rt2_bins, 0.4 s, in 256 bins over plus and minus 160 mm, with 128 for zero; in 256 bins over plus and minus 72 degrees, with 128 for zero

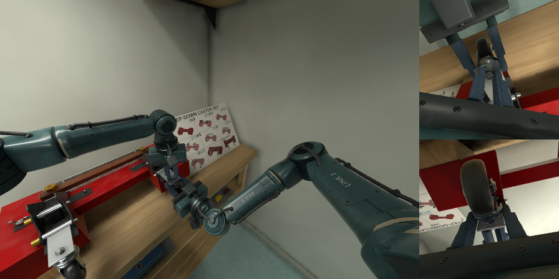R 494 6 127, 86 51 -1, -51 86 0, 43. L 496 8 154, 0 0 -100, 7 100 0, 14. Base. Head -15 31. Camera 116 -24 522, 83 -23 -52, -27 -96 0

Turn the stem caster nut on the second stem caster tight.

0 128 128 128 128 128 128 179 128 128 128 128 128 70 255 128 128 128 128 128
